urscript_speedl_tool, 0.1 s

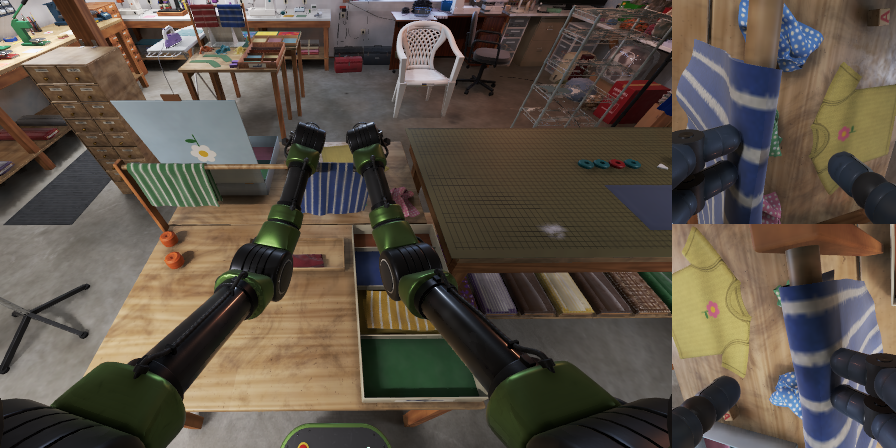R 79 524 771, 2 89 46, -5 46 -88, 51, tips 0 -34 145, 12 34 147, -12 34 147. L -79 523 769, -3 89 46, -5 -47 88, 50, tips 0 34 146, 12 -33 146, -12 -34 147. Base. Head 0 48. Camera 881, 0 75 67, 100 0 0

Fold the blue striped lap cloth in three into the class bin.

speedl(in_tool([0.000, 0.013, 0.027, 0.00, 0.00, 0.00]), a=5) # right
rq_move(152) # right
set_thumb([0.000, 0.000, 0.000]) # right
set_index([0.000, 0.000, 0.000]) # right
set_middle([0.000, 0.000, 0.000]) # right
speedl(in_tool([-0.008, -0.011, 0.014, 0.00, 0.00, 0.00]), a=5) # left
rq_move(153) # left
set_thumb([0.000, 0.000, 0.000]) # left
set_index([0.000, 0.000, 0.000]) # left
set_middle([0.000, 0.012, -0.003]) # left
set_base([0.000, 0.000, 0.00])
set_head([0.00, 0.00])
